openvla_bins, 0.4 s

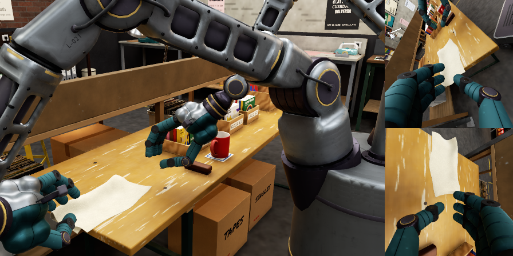R -107 96 1137, -72 65 27, -62 -76 18, 25, tips 0 -28 232, 37 25 235, 0 25 234, -37 25 235. L -327 207 840, 18 17 97, 44 87 -23, 25, tips 0 28 232, 37 -24 235, 0 -25 234, -37 -25 234. Camera 580, 1 -94 -33

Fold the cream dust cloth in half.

118 119 133 116 141 108 32 128 128 128 128 128 128 128 128 128 128 128 128 113 114 135 113 157 173 31 128 128 128 128 128 128 128 128 128 128 128 128
